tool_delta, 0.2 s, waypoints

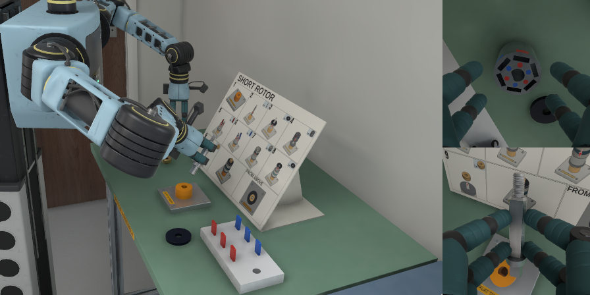R -20 538 1120, 43 65 63, 78 9 -62, 9, tips 19 -11 130, 19 14 130, -19 13 131, -19 -12 130. L -107 599 1474, 0 100 0, 8 0 -100, 62, tips 19 39 131, 19 -39 131, -19 -39 131, -19 39 131. Base. Camera 677, 2 42 91, 100 -5 0

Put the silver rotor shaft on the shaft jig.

R504491501503509497491t500522488i500467480m500466479r500532480 L500500500500500500501t500500500i500500500m500500500r500500500
